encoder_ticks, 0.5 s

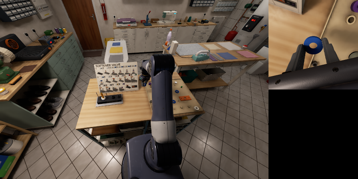R joints 5 53 63 0 64 -38, 620 -47 125, -1 0 -100, 56 -83 0, 38. Torso joints 591. Base. Head -8 49. Camera 19 142 754, 65 -10 -75, -15 -99 0
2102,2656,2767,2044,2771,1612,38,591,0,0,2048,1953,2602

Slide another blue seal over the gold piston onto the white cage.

1934,2610,2801,2046,2782,1686,30,591,0,0,2048,1951,2602
